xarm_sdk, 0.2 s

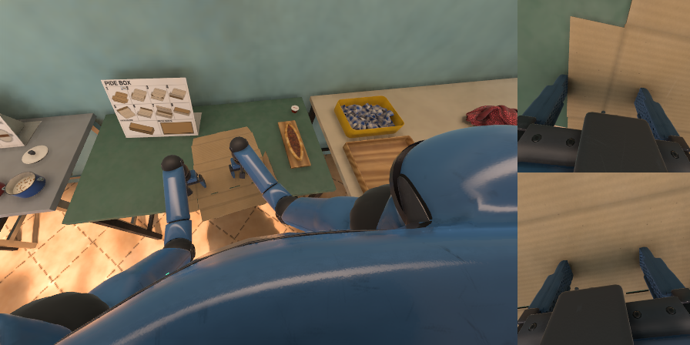R 521 -75 15, 0 0 -100, -2 -100 0, 94. L 515 180 14, 1 -3 -100, -2 -100 3, 94. Base. Camera 89 -19 799, 46 -15 -88, -31 -95 0
right.set_servo_cartesian([520.8, -75.5, 14.8, 180.0, -0.1, -1.2])
right.set_gripper_position(848)
left.set_servo_cartesian([514.7, 180.2, 14.1, 178.4, -0.3, -1.0])
left.set_gripper_position(850)
base.move(0.0, 0.0, 0.0)

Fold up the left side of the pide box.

right.set_servo_cartesian([520.5, -76.1, 5.6, 179.8, 0.1, -1.1])
right.set_gripper_position(850)
left.set_servo_cartesian([515.5, 179.0, 9.8, 178.2, -0.2, -1.0])
base.move(0.1, 0.0, 0.0)
